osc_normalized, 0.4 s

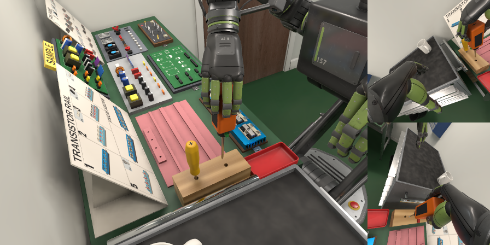R 548 72 1073, 6 3 -100, 54 84 6, 34, tips -1 23 122, 22 67 125, 6 75 126, -13 71 121, -28 68 109. L 458 289 1124, 0 0 -100, -100 0 0, 96, tips 15 12 123, 21 -106 124, 4 -106 125, -13 -107 122, -28 -104 102. Base. Camera 814 425 1431, -30 -67 -68, -87 49 -10

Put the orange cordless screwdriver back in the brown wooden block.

[-0.005, 0.017, -0.089, 0.003, 0.037, 0.120, 0.62, 0.000, 0.000, 0.000, 0.000, 0.000, 0.000, 0.000, 0.000, 0.000, 0.000, 0.000, 0.000, 0.000, 0.000, 0.000, 0.000, 0.000, 0.000, 0.000, 0.000, 0.000, -1.00, 0.000, 0.000, 0.000, 0.000, 0.000, 0.000, 0.000, 0.000, 0.000, 0.000, 0.000, 0.000, 0.000, 0.000, 0.000, 0.000, 0.000, 0.000]
